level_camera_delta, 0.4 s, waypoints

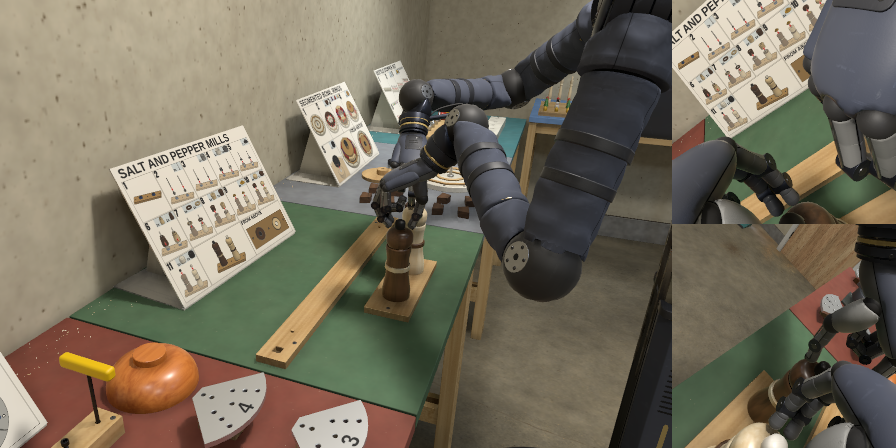R 172 400 1068, -1 100 1, -14 0 -99, 27, tips 15 26 125, 23 68 125, 6 68 125, -10 40 66, -21 39 60. L 129 400 956, 0 100 1, 94 0 -33, 27, tips 15 -25 124, 24 -68 125, 6 -68 125, -10 -40 66, -22 -39 59. Base. Camera 579, 1 39 92, 100 -2 0

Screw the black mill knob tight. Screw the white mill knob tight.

R500500499499496499501t500500500i500501500m500500500r500500499l500500500 L500501499499495501501t500500500i500500500m500500500r500500499l500500500 B500500500
